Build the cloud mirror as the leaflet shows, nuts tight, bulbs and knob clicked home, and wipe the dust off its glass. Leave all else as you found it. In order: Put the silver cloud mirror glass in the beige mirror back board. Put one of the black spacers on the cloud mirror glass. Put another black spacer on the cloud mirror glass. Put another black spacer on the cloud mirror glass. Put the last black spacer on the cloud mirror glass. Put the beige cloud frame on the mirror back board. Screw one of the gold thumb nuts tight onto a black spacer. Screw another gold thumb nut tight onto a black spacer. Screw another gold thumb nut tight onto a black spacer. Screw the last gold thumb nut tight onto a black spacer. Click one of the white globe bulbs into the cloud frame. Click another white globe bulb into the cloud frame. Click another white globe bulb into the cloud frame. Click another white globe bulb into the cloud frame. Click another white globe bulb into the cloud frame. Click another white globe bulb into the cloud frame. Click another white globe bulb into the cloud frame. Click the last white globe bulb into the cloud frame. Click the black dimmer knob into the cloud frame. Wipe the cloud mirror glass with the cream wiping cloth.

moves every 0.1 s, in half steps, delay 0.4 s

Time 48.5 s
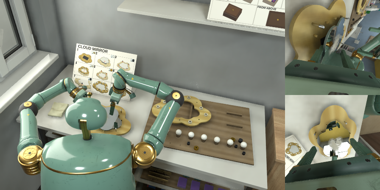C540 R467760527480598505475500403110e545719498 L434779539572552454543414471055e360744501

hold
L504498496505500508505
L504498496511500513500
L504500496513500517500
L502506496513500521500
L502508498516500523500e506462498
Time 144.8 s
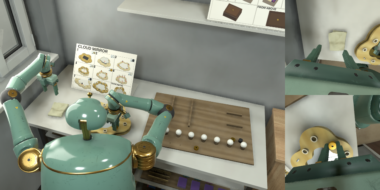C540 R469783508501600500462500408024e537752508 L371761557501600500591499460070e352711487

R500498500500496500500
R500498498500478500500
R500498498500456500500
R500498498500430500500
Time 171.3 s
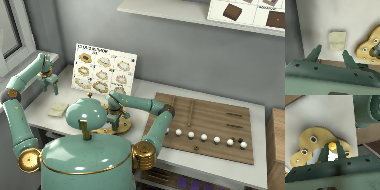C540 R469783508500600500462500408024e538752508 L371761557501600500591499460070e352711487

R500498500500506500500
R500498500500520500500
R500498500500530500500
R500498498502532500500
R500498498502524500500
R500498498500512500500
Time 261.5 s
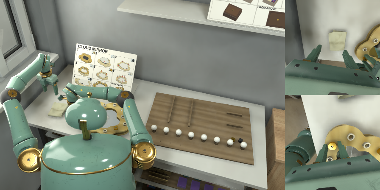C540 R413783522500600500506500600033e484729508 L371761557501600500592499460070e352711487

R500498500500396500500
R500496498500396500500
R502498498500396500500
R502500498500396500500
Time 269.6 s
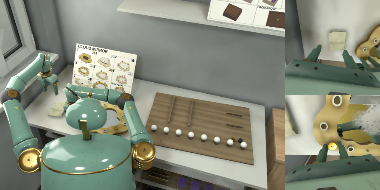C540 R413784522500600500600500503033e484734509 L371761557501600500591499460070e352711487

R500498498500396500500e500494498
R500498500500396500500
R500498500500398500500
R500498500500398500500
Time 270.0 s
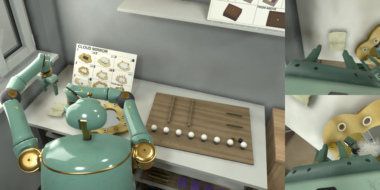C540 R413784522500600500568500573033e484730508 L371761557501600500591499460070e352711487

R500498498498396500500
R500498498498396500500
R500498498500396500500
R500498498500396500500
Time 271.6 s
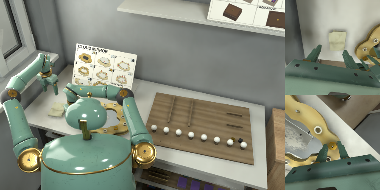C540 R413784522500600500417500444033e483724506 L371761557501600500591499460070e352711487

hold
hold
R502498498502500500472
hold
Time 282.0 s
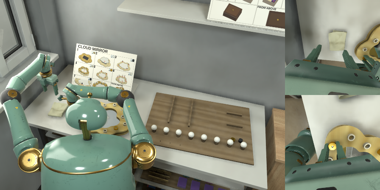C540 R413784522500600500533500594023e484729508 L371761557501600500591499460070e352711487

R500498498500606500500
R500500498500606500500
R500500498500606500500
R500500500502606500500e498522504
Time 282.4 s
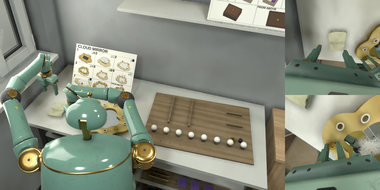C540 R413784522500600500585500553023e484731509 L371761557501600500592499460070e352711487

R500500500500606500500
R500500500500606500500
R500498500500606500500
R500498498500594500500
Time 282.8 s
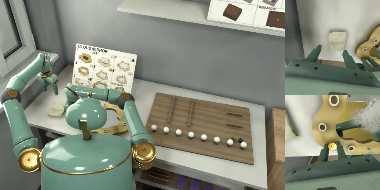C540 R413784522500600500597500478025e484734509 L371761557501600500591499460070e352711487

R500498498500572500500
R500500498500544500500
R502500498500520498500
hold
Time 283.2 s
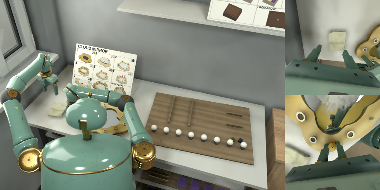C540 R413784522500600500552500415025e484738510 L371761557501600500591499460070e352711487

R502500498500502500500
hold
hold
R502500498500516500500
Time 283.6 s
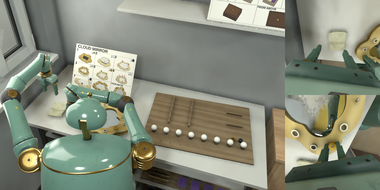C540 R413784522500600500519500402024e483740510 L371761557501600500592499460070e352711487

R502500498500532500500
R500500498500550500500
R500498498500564500500
R500498498500570500500
R500498498500568500500e494518498
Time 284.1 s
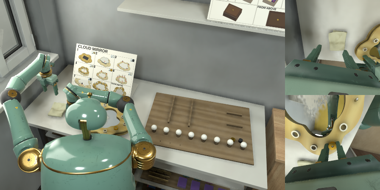C540 R413784522500600500514500401024e483740510 L371761557501600500591499460070e352711487

R500498498500554500500
R500498500500538500500
R500498498500522500500
R500498498500510500500
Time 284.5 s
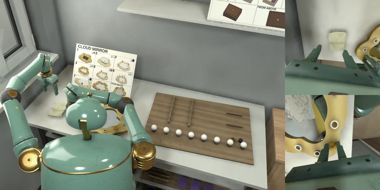C540 R413784522500600500471500404025e483742510 L371761557501600500591499460070e352711487

hold
hold
hold
hold
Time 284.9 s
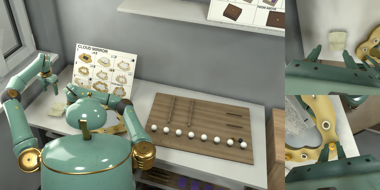C540 R413784522500600500445500417024e482744510 L371761557501600500592499460070e352711487

hold
R502498498500502500514
R502500498500502500511
hold
R500498500
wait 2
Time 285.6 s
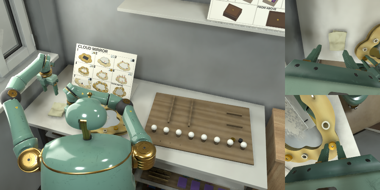C540 R413784522500600500444500417037e482745510 L371761557501600500591499460070e352711487

R500496498
R500490498
R500480498
R500470498
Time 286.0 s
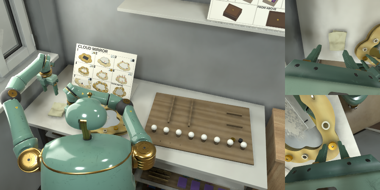C540 R413784522500600500443500418035e482745510 L371761557501600500591499460070e352711487

R502462498500496500500
R506458498500488500500
R528464496500484500500
R564480492500486500500
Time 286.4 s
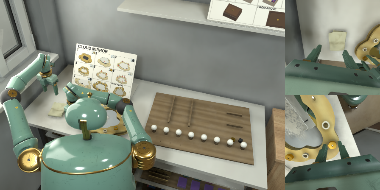C540 R413782522500600500443500418035e482743510 L371761557501600500591499460070e352711487

R591492488500488500500
R603498487500488500500
R605498485498488498500
R605498485498488498500
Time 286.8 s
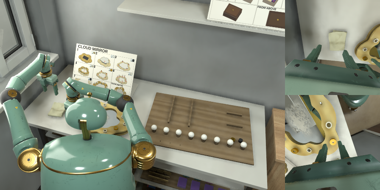C540 R415774522500600500450500414035e484737510 L371761557501600500591499460070e352711487

R605498485498488498504
R603498485500488498500
R603500485500488498497e597510481
R605500485498488498500
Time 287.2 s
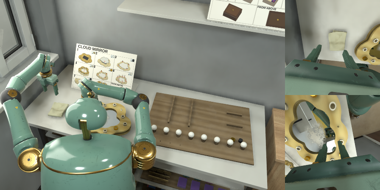C540 R437773519500600500458500409035e506738513 L371761557501600500591499460070e352711487

R605500485498488498500
R603500485500488498500
R601500485500488498500
R601500487498488498500
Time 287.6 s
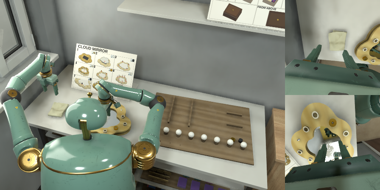C540 R459772516500600501466501406036e528740511 L371761557501600500591499460070e352711487

R603500487498488498500
R603502485500488498500
R603502483500488498500
R603500485498488498500
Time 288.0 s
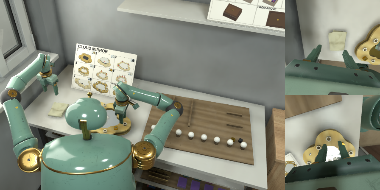C540 R484773513500600500476500403036e554741498 L371761557501600500591499460070e352711487

R601500485500488500500
R601500485500488500500
R603498485500488498504
R603498487500490498500
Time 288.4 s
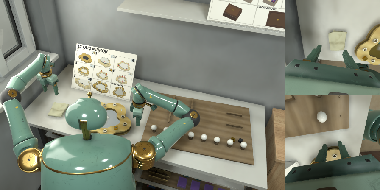C540 R504773510500600500484500401036e568741485 L371761557501600500591499460070e352711487

R605500487500490498497
R605500487500488498500
R605500487500488498500
R603500485500488498500
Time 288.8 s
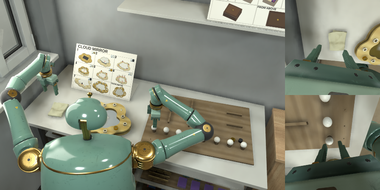C540 R526773507499600500494500400040e580742465 L371761557501600500591499460070e352711487

R605500485500488498500
R605500487500488498500
R607500487500488498500
R607500487500488498500
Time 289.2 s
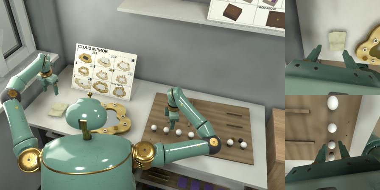C540 R552773504499600500503500400037e585746444 L371761557501600500591499460070e352711487

R607500487500488498500e498484468
R605500485500488498500
R605500485500490498500e497472480
R605500485502490498500
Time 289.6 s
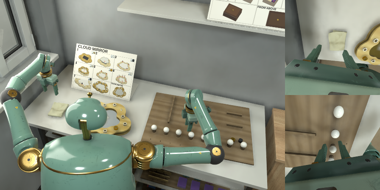C540 R571773501499600500512500401037e586746436 L371761557501600500591499460070e352711487

R605498487502488496500
R605498487500488496500
R607500489500488498504e500486528
R607500489500488498500
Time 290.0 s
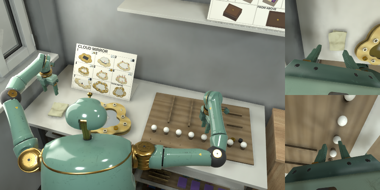C540 R594774498499600499520500402037e585742431 L371761557501600500591499460070e352711487

R591512488500490498497e497496538
R564534492500494498500
R536544496500496496500
R516544497
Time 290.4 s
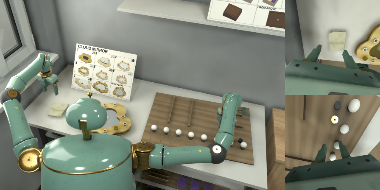C540 R617774496499600500529500404041e585739434 L371761557501600500591499460070e352711487

R506538498
R502532500
R500526498
R500520498
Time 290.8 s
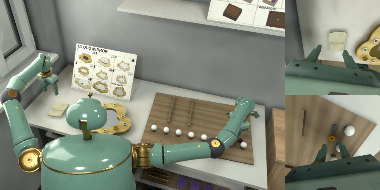C540 R631780494500600499535500406038e585740440 L371761557501600500591499460070e351711487

R500512498
R500508500
R500504498
hold
